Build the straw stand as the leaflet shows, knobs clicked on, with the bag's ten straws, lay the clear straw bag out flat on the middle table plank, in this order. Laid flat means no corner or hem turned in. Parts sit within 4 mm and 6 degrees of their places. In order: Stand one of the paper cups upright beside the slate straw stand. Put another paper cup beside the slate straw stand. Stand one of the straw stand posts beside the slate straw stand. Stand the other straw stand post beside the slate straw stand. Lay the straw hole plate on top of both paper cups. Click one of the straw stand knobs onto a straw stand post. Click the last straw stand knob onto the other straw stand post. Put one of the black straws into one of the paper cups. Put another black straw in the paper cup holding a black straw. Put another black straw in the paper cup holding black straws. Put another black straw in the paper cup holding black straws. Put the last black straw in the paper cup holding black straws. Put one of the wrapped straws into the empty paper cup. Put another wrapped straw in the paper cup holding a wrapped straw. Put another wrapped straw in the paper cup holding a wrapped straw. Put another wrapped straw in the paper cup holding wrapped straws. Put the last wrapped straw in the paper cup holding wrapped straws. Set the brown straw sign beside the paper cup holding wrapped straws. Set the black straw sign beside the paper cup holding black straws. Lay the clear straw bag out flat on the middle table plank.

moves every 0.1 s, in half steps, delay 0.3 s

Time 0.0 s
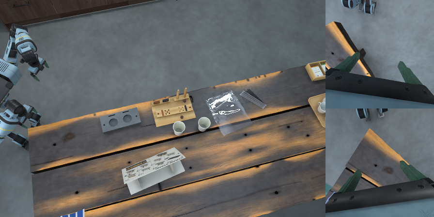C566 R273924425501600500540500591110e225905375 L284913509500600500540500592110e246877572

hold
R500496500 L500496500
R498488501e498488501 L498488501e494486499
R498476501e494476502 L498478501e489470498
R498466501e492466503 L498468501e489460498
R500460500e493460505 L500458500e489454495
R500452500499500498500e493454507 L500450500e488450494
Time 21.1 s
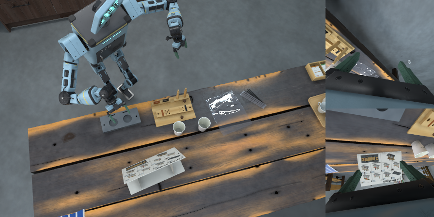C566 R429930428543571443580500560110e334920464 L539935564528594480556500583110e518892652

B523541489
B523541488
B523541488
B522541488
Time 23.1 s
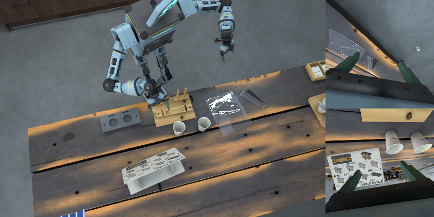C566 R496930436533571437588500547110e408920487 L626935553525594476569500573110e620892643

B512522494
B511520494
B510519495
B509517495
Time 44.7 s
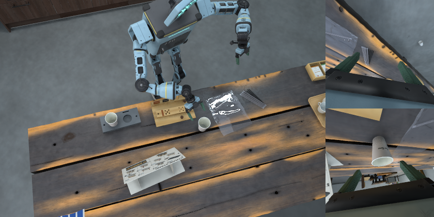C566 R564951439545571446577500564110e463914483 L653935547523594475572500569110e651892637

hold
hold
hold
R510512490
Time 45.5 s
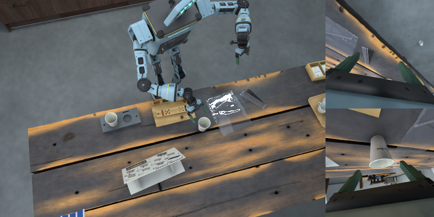C566 R567955436546571446576500566110e466915483 L652935547523594475572500569110e651892637

R533546464499500498497e555500512
R523538471
R516526478499500498497
R509512489
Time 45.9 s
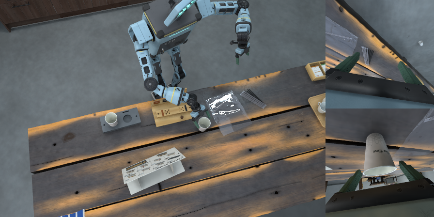C566 R575964428546571447575500566105e477917486 L653935547523594475572500569110e651892637

hold
hold
R500500500500500500497
hold
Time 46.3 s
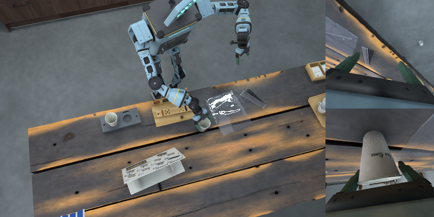C566 R579969424547570446575500566102e485916488 L653935547523594475572500569110e651892637

R500500500500500500497
hold
R500500500500500500497
hold
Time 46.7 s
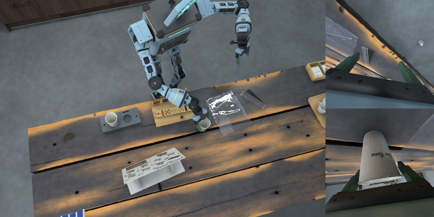C566 R578969424547570446575500566099e485916488 L653935547523594475572500569110e651892637

R500500500500500500497
hold
R500500500500500500497
hold
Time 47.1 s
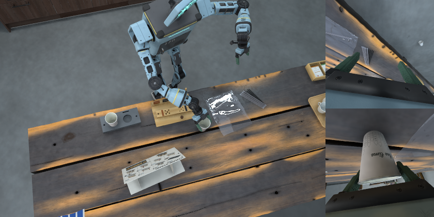C566 R578969424547570446575500566093e485916488 L653935547523594475572500569110e651892637

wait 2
R500482500500504500497
R497460500500508500500
R489434498500512500500
R476424500501516502500
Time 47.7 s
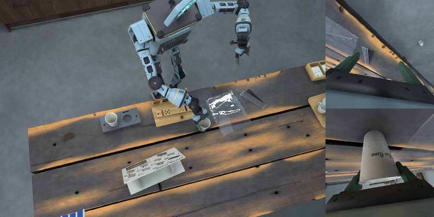C566 R578969424546571446576500566088e485916488 L653935547523594475572500569110e651892637

R447442506501518502497
R417472508500520500500e424498483
R397492510500520500500
R388498512500520500500
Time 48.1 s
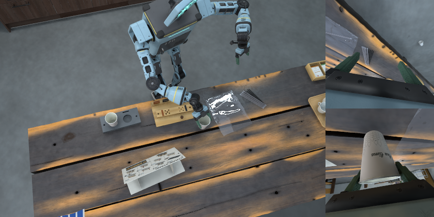C566 R575955425541571442582500558086e481913485 L653935547523594475572501569110e651892637

R387504514501520502497
R386502513501518502500
R388502512500518500500e407496508
R386502513500520500500
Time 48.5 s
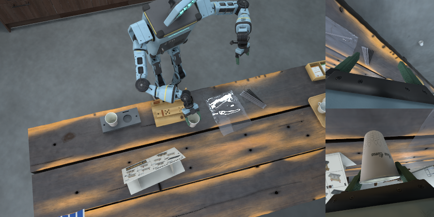C566 R553953427532571437589500545085e463914483 L652935547523594475572501569110e651892637

R386502513500520500500
R386502513501520502497
R387502514501520502500
R387500514500520500500e415474526
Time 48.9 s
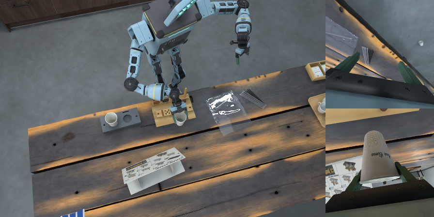C566 R529952430523570433595500532083e443914485 L652935547523594475572501569110e651892637

R387500514500518500500
R386500513501518502500
R389502513501520502500
R389500513500520500497
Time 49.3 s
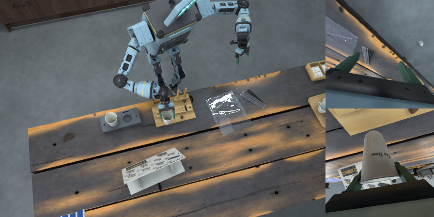C566 R504952432513570430598500518082e425911490 L653935547523594475572501569110e651892637

R389500513500520500500
R387500514500520500500
R387498514500518500500
R387498514501518502500
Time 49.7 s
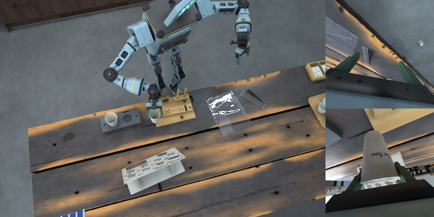C566 R480953435503571429600500504081e408903498 L653935547523594475572501569110e651892637

R387498514501520502500
R387500514500520500500
R390502515500520500500
R397506515500518500497
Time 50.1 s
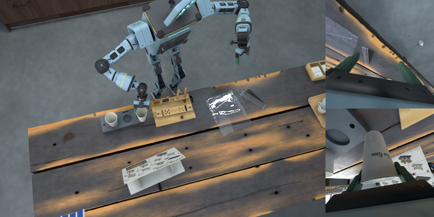C566 R459952438494571429600500492080e395890507 L652935547523594475572501569110e651892637

R421520510500514500500
R449534507501508502500
R475532503501504502500
R491522501
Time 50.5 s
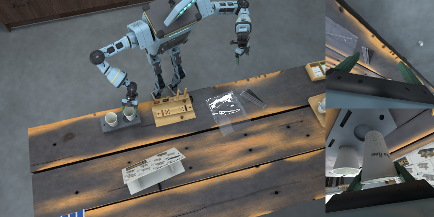C566 R433954441484571431597500477079e388876516 L652935547523594475572501569110e651892637

R500510500
R501506502
hold
hold
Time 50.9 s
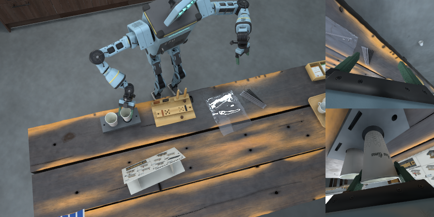C566 R428959442482571432597500474079e387876517 L653935547523594475572500569110e651892637

hold
R499510498
R498522497
R499530498
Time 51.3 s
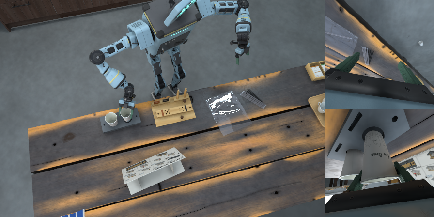C566 R428960442481571432597500474078e388876516 L653935547523594475572500569110e651892637

R499528498
R500522500
R500514500
R500508500
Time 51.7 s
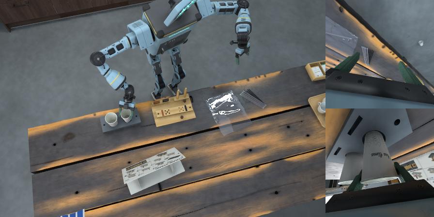C566 R428965441482571432597500474078e388879515 L652935547523594475572500569110e651892637

R500504500
hold
hold
R500504500500500500520
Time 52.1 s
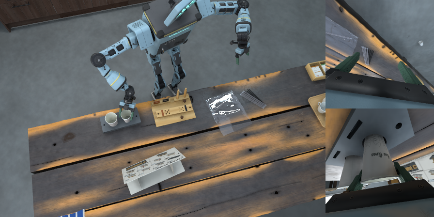C566 R428967441481571432597500474078e389881514 L652935547523594475572500569110e651892637

hold
hold
hold
hold
hold
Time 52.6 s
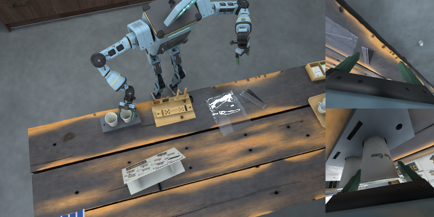C566 R428968441481571432597500474098e389881514 L652935547523594475572500569110e651892637

R505486514503496500500
R510468527506490501500
R516444543508484501500e483446532
R523426553511478502460
R524414540512476503460
R527416520512476503460
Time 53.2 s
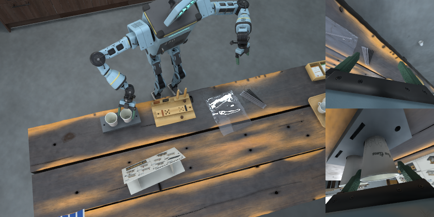C566 R429965444483572433597501477098e388878516 L652935547523594475572500569110e651892637

R553442516514476502460
R581470521514476502473
R599490525512476503500
R606494528512476503500
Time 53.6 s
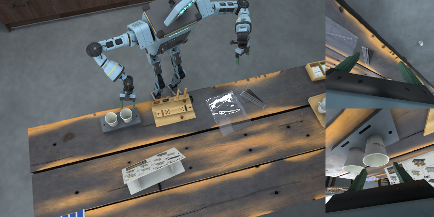C566 R433950452491576436600504492075e385864524 L653935547523594475572500569110e651892637

R608494531514476502500
R608494534512476503500
R609496535512476503500
R609496535512476503500
